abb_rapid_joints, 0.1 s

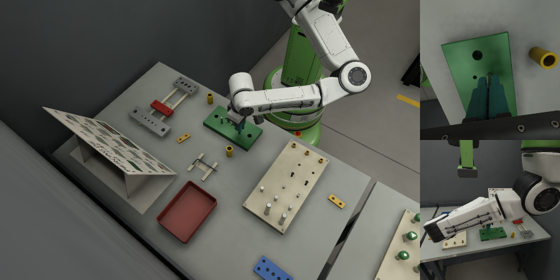R joints -80 62 109 122 -57 -91 43, 622 50 69, 0 0 -100, 100 0 0, 7. Torso joints 533. Base. Camera 1155 396 993, -38 -37 -85, -62 79 -6
MoveAbsJ [-80.4,62.0,108.6,122.2,-56.9,-90.7,43.5], vmax, fine, tool0;
g_MoveTo 6.6;
Set_torso [533.4];
Set_base [0.0,0.0,0.0];

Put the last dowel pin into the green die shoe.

MoveAbsJ [-80.4,61.9,108.8,122.0,-56.7,-90.4,43.6], vmax, fine, tool0;
g_MoveTo 0.0;
Set_base [0.2,0.2,0.0];
